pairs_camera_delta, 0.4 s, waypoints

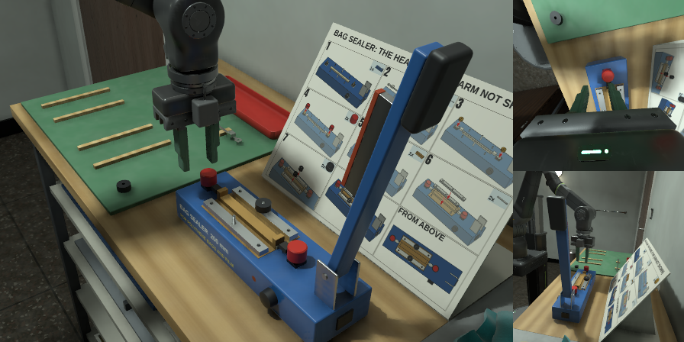R -89 -20 835, -1 83 56, 86 -28 43, 36. Base. Camera 571, 1 -83 -55

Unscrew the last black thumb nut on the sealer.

position x=+41 y=+10 z=-18 rotation rx=-0.3 ry=+21.0 rz=+13.8
